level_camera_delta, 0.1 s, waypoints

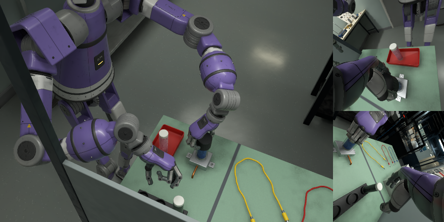R -3 923 472, -3 91 -41, 100 0 -7, 53, tips 15 12 124, 24 81 126, 6 81 125, -10 40 66. L 148 991 685, 24 97 7, 93 -25 28, 50, tips 16 -14 124, 21 -77 125, 4 -81 125, -13 -74 122. Base. Camera 1137, 1 77 64, 100 -1 0

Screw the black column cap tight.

R500501499500500500501t500500500i500500500m500500500r500500500 L502500499501536499485t496467492i499519496m500513497r501503499 B500500500
